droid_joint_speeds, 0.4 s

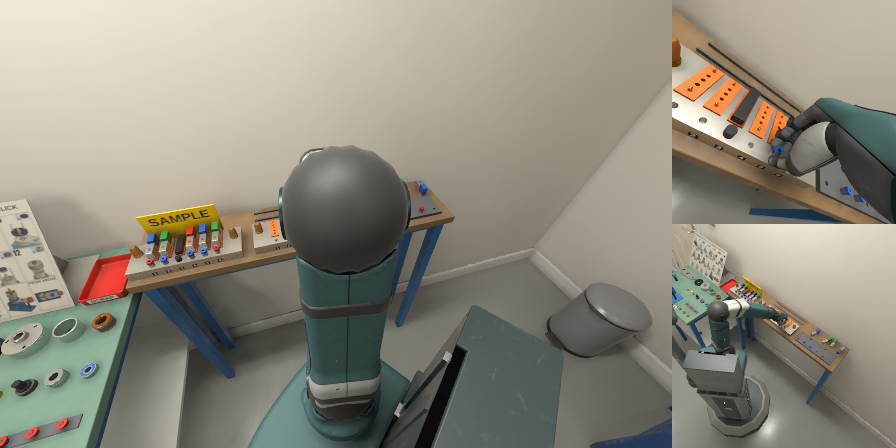R joints 47 -2 133 12 1, 365 -308 56, 1 0 -100, 67 -74 1, 7, tips 15 34 124, 24 56 126, 6 57 125. Torso joints 544. Base. Head -53 44. Camera -11 107 600, 43 -57 -69, -80 -60 0

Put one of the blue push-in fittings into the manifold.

[0.00, 0.01, 0.01, -0.03, 0.00, 1.00, -0.003, -0.015, 0.005, 0.003, 0.011, 0.004, 0.001, 0.007, 0.005, 0.000, 0.000, 0.000, 0.000, 0.00, 0.00]
